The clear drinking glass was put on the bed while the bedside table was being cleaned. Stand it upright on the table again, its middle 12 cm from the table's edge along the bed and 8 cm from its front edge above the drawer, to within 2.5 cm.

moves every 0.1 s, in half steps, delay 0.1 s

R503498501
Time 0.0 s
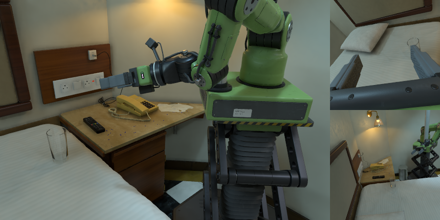C524 R464557424405528517525528593094e536496383

R503500501
R501510502e498512501
R501522502e498524501
R502534504e498536501
R503542501e499546498
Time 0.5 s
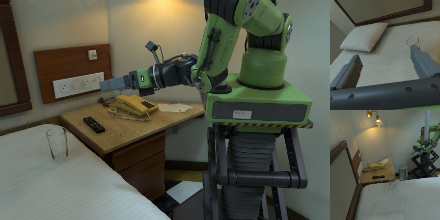C524 R464560424406528517525528593094e536498383

R503546501e499552498
R503542501e498546501
R504542503e498544501
R502540504e498542501
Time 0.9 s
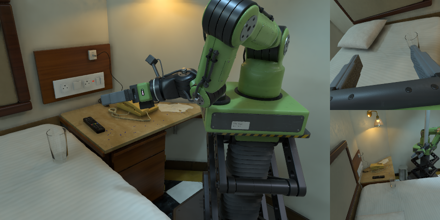C524 R464569424405528516525528593094e536509383

R501536502e498540501
R503530501e499532503
R503534501e499536503
R501540502e500542500
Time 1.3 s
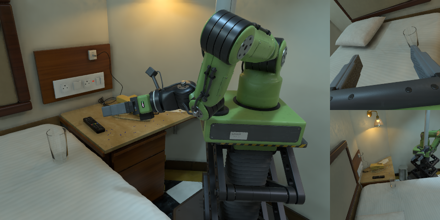C524 R464578424405528517525528593094e536517383

R501538502e498540501
R503536501e498538501
R503532501e499534503
R503534501e501536502
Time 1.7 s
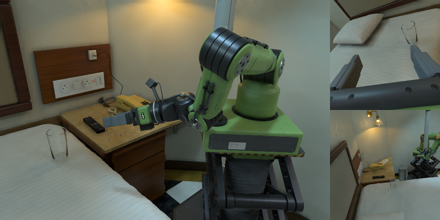C524 R464586424405528517525528593094e535526383

R501538502e501540502
R501542502e498544501
R503538501e498540501
R503532501e499532503
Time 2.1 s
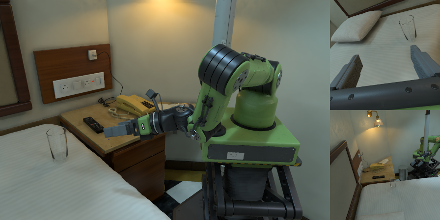C524 R464595424405528516525528593094e536534383

R503522501e501520506
R501510502
hold
hold
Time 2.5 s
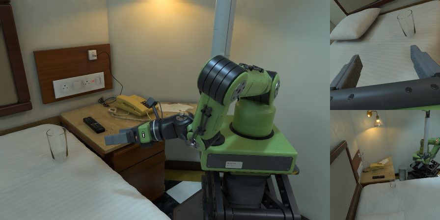C524 R464600424405528517525528593094e536539384

hold
hold
R504500500498502501500
R516510488490512498500
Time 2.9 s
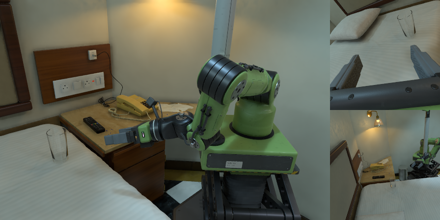C524 R464600424405528517525528593094e536539383

R530520475482524495500
R540522468479530492500
R544522466477532493500
R546518467478532491500
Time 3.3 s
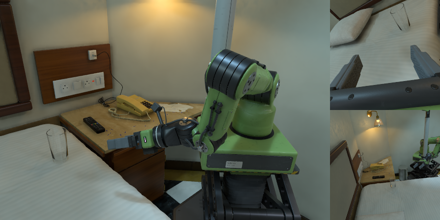C524 R469604420409533527538537585094e541534382

R551514467478534491500e516460510
R552510469478534491500
R553508473476532491500
R556504474478532491500
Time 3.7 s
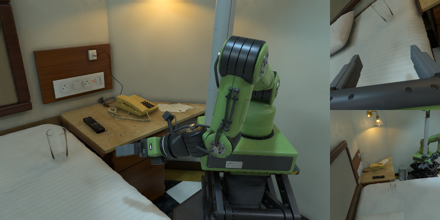C524 R479607412420544541559546566094e545527383

R558502477478532491500
R557502480478532491500e500470520
R556502483476534491500e492474521
R559500483476534491500
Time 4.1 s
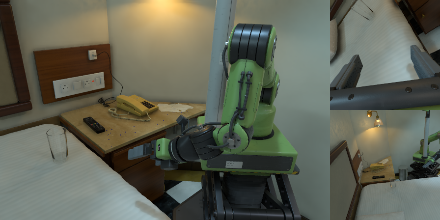C524 R491608407434556549575551543094e549520385

R562496482479534492500
R567492484479534492500
R572486484480534494500
R577476486480534494500
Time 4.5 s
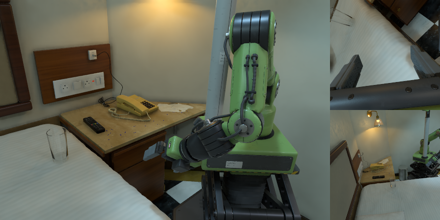C524 R505608402450568554585551514094e550514389

R582470486480534494500
R584462491480536494500
R588454494478536495500
R590446499480536496500
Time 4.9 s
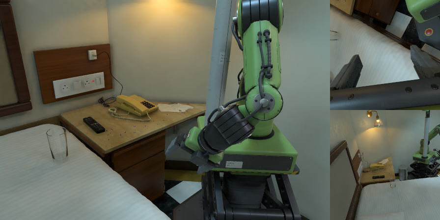C524 R521602399466578553587548485094e554505395

R591442501480536496500
R588438505480536496500
R587432510480536496500
R584426514480536496500
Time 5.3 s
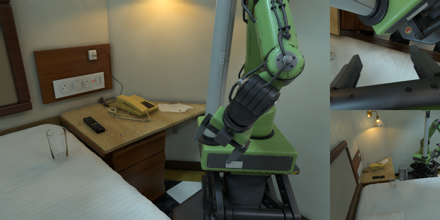C524 R540591398481586547580541457094e561493408

R581422517481536498500
R575416524479538499500
R570412531480538500500
R561408540481538502500
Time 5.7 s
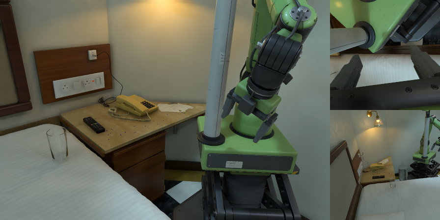C524 R557575401493592537567532433094e573483429

R552406544484538503500e593500609
R539404550483538506500e584512604
R529404557483536506500e569520600
R517408565483536506500e557526593
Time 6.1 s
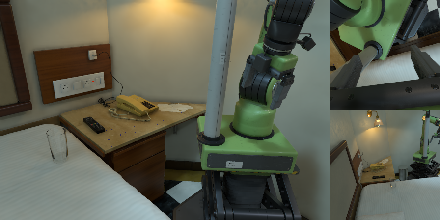C524 R568555410497597526545524414094e594482453

R508414569484536508500e550532583
R501430572485538509500
R497450574485538509500
R493470574485536509500
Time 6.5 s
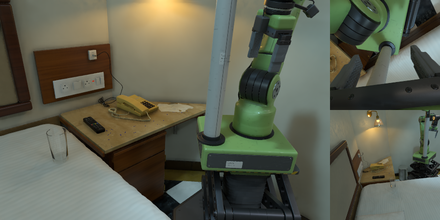C524 R571537424497599514520514403094e606489470

R489484571485536511500
R490490569487538510500
R491494566487538510500
R484500560489538510500
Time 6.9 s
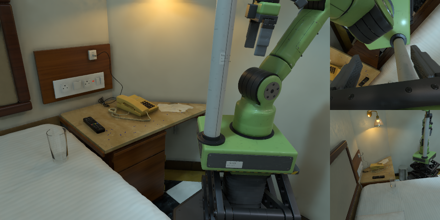C524 R569533440492600504493503400094e629498461

R472506558490538511500
R450520554491538509500
R433534554491540509500
R416546551491540509500
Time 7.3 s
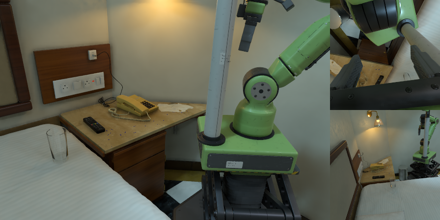C524 R564535452486599498468494406094e628497432

R405552547492540511500
R399554539491540509500
R397554531491540509500
R394554523489540510500
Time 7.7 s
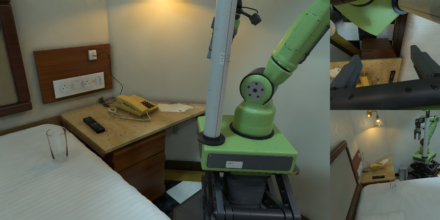C524 R545545461480598496443485419094e611488429

R392552515489540510500
R392552509487540510500
R391552503485538511500
R392550500485536511500
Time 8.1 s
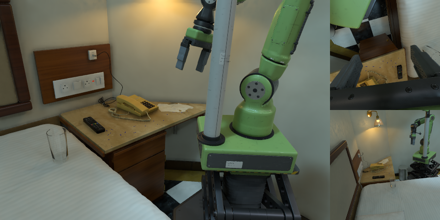C524 R523557465474596494424476440094e593482440

R391550498484534512500
R390550497484534512500
R390550497483534515500
R391550494483534515500
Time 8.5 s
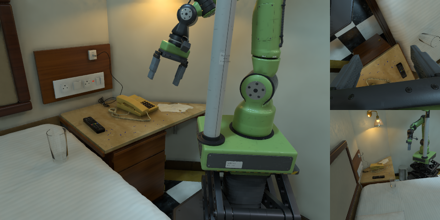C524 R500568464466594490414465463094e573482450

R392552496480534514500
R391552498480532514500
R392554500479532517500
R396554500479532517500
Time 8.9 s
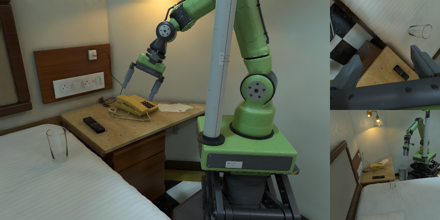C524 R477579463456589486412454489094e553487459

R399552501479532517500e414554525
R401550500477532517500
R403552501477532517500
R410552502476532516500
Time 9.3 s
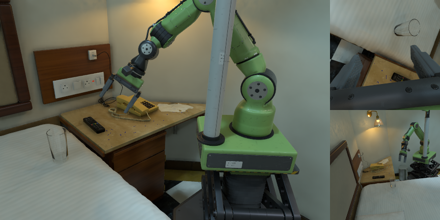C524 R455590463444581484418446517094e535498466

R412552502477532517500
R416550504479532517500
R419550503479532517500
R424550503477532517500
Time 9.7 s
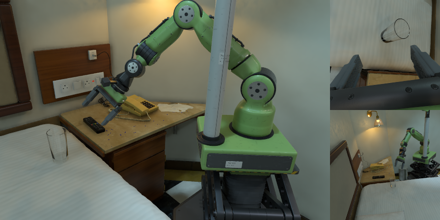C524 R436601463432572485430443543094e522513470

R428548503477532517500
R437544503476532516500
R448536502477530513500
R471522505486518509500
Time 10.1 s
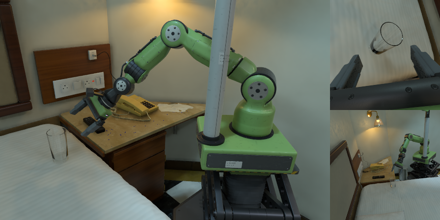C524 R421611463422562490448446566094e512528471

hold
R502500504501502502500
hold
hold
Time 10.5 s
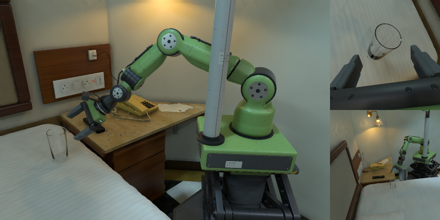C524 R417614464419559492456448573094e510533471

hold
hold
R503496501
hold
hold
R502496499
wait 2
R495502498488510499500
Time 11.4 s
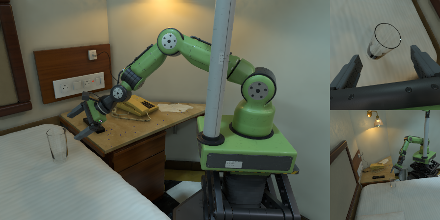C524 R417614464419559493456448573094e510533471

R487506495479520499500e491516491
R482510495474526497500e489522490
R482508495474526497500e490522494
R485508496472524498500e491522495
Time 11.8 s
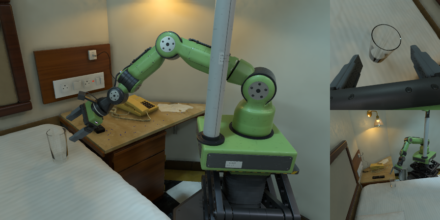C524 R414616464420559496466461586094e509536470

R484510494472524498500e491526495
R484510494474524497500
R485510496475524499500
R485508496475524499500
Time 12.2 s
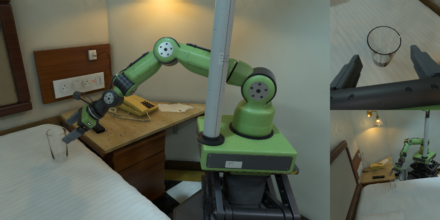C524 R410619463420560498482479596094e507541470

R483510497474524497500
R482510495477520498500
R480512496482516500500
R472520498491510500500
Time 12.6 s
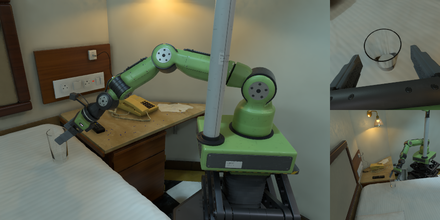C524 R406622462421561500498497600094e506546469

R463526497
R463526497
R471520500
R485510501
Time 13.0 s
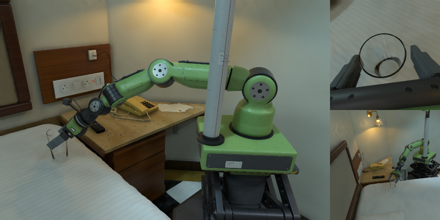C524 R399627462421562500501500600094e503558464

hold
R502496499
R502496499500500500460
R502496499500500500460
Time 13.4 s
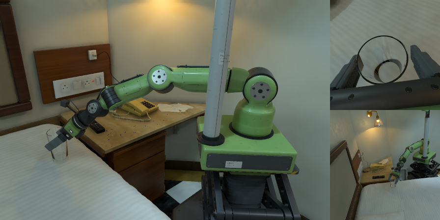C524 R397628462421561501500500600094e502563462

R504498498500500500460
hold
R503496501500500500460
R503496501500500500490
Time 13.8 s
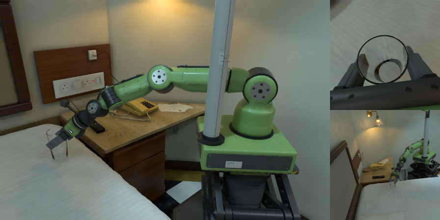C524 R397629462421562500500500600072e502563462

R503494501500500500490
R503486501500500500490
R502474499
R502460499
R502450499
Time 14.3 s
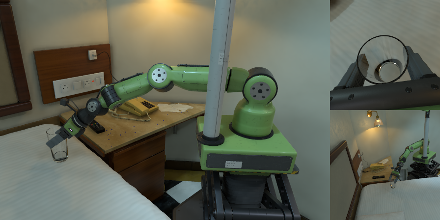C524 R397627462421562500500500600072e502561462

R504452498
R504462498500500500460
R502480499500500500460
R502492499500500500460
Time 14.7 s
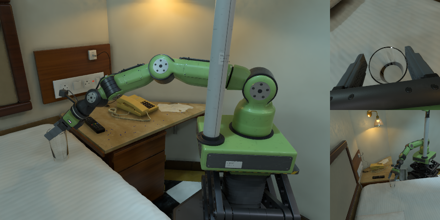C524 R397618462421562500500500600074e503554463

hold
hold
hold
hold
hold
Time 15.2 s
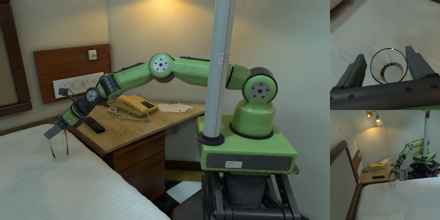C524 R397617462421562500500500600076e503554463

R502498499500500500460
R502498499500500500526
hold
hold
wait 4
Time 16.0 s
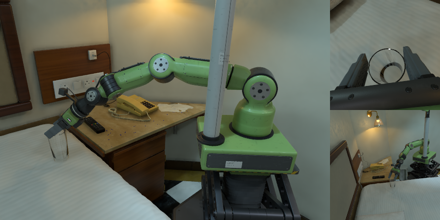C524 R397617462421562500500500600068e503554463

hold
hold
hold
R502498499
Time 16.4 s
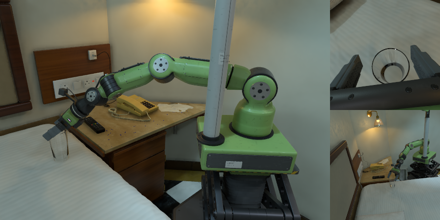C524 R397617462421562500500500600094e503554463

R503508501
R503522501
R500536504
R499544503
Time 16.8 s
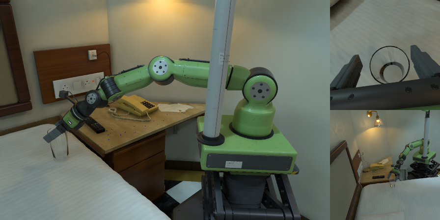C524 R397621462421562500500500600094e503556463

R501540502
R503526501
R501510502
R502502499
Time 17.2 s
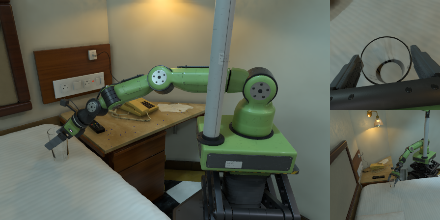C524 R397629463421562500500500600094e502564462

hold
R504496500500500500460
R503496501500500500460
R503496501501500502460
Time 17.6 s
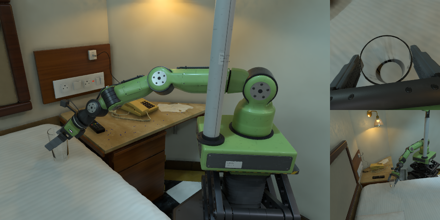C524 R397629463421562500500500600094e502565462

R502498499
R502496499500500500460
R504498498500500500460
R504496498500500500490
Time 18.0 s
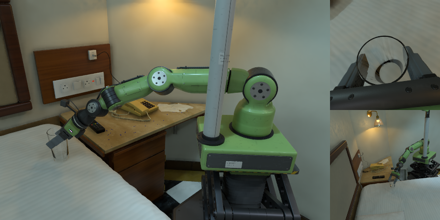C524 R397629463421561500500500600071e502565462

R502488499500500500490
R502476499500500500490
R502458499
R503450501
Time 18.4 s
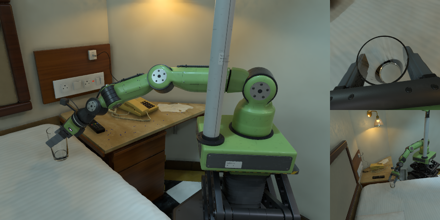C524 R397626463421561501500500600071e502563462

R502452499
R504460498
R504476498
hold
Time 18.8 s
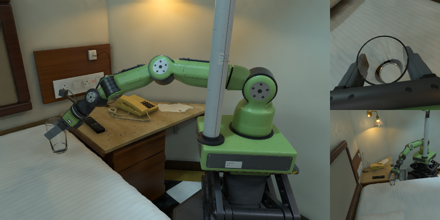C524 R397618463421561501500500600071e503555463

hold
hold
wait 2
R515496513500504500500
R527496529500506500500e508472523
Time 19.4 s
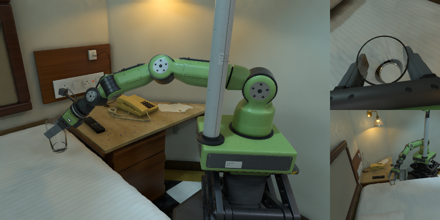C524 R397618463421561501501500600071e503555464

R544494550500510500500e514456535
R557496564500512500500
R565496578500516500500
R570496582499516498500
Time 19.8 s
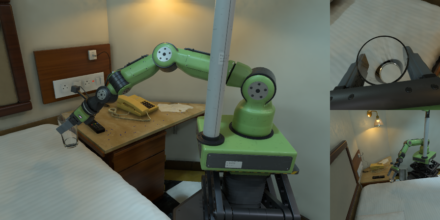C524 R407617474421561507508500600071e506546471

R572496583499516498500
R573498585500518500500
R573498585500518500500
R572498583500516500500
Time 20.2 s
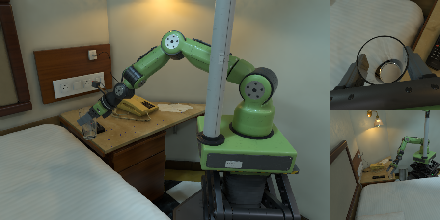C524 R422618492423561517521500598071e514537483

R572496583500516500500e536474538
R572498583499518498500
R568500579499518498500
R562506570500516500500
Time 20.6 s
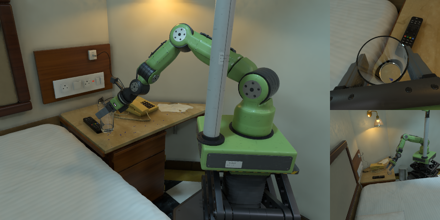C524 R437618509426562526533500594071e522532492

R541526545
R522546523502504499500
R508546507
R504534500
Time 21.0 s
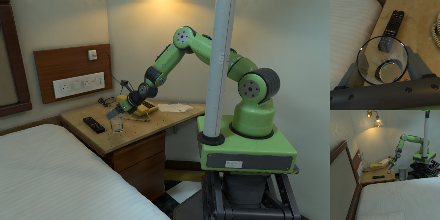C524 R445625518428562530539500592071e526534498

R503520496
R503512496
R501504497
R502502499
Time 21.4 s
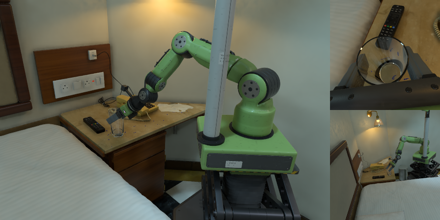C524 R445629518428562531539500592071e524539499

hold
hold
R502502499500500500523
hold
hold
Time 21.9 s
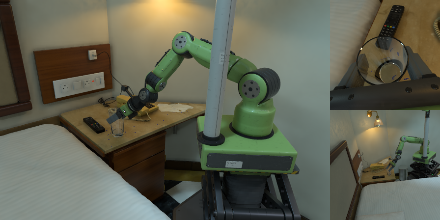C524 R445629518427562530539501592071e525539499

hold
hold
hold
R509490496
